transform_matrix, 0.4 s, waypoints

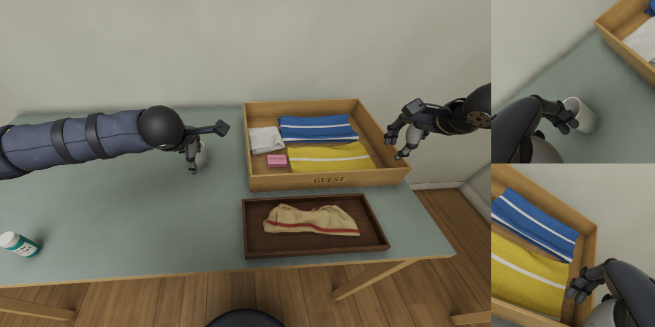R 518 -387 194, 0 1 -100, 99 -12 0, 40, tips 15 20 124, 24 74 125, 7 75 125, -10 40 66, -21 39 59. L 518 139 152, 1 0 -100, -99 -11 -1, 61, tips 15 -9 125, 24 -85 126, 6 -85 126, -10 -41 66, -22 -39 59. Base. Head 0 49. Camera 128 0 576, 66 0 -75, 0 -100 0
right matrix: 0.115 0.993 -0.003 0.518 0.993 -0.115 0.007 -0.387 0.007 -0.004 -1.000 0.194; gripper: 0.040; thumb: 0.015 0.020 0.124; index: 0.024 0.074 0.125; middle: 0.007 0.075 0.125; ring: -0.010 0.040 0.066; little: -0.021 0.039 0.059
left matrix: 0.109 -0.994 0.005 0.518 -0.994 -0.109 -0.001 0.139 0.002 -0.005 -1.000 0.152; gripper: 0.061; thumb: 0.015 -0.009 0.125; index: 0.024 -0.085 0.126; middle: 0.006 -0.085 0.126; ring: -0.010 -0.041 0.066; little: -0.022 -0.039 0.059
base: 0.000 0.000 0.000
head: -0.001 0.850

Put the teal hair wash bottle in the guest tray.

right matrix: 0.115 0.993 -0.004 0.518 0.993 -0.115 0.006 -0.387 0.006 -0.004 -1.000 0.194; middle: 0.006 0.074 0.126
left matrix: 0.182 -0.983 0.004 0.451 -0.983 -0.182 0.003 0.277 -0.002 -0.005 -1.000 0.150; gripper: 0.062; thumb: 0.015 -0.008 0.125; index: 0.024 -0.086 0.126; middle: 0.006 -0.086 0.126; little: -0.021 -0.039 0.059
